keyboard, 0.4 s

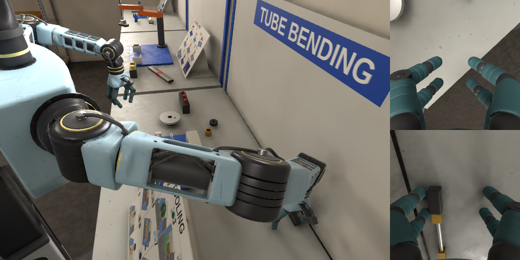R 295 667 413, 0 100 0, -98 0 -20, 79, tips 19 -48 131, 19 47 132, -19 47 131, -19 -47 131. L -303 536 879, 0 100 0, -63 0 -78, 36, tips 19 26 131, 19 -26 131, -19 -26 131, -19 26 131. Base. Camera 685, 1 62 79, 100 -2 0

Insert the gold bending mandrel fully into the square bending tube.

R> a2 w2 e5 x11 thumb 0 -2 0 index 0 -11 0 middle 0 -12 0 ring 0 -1 -1
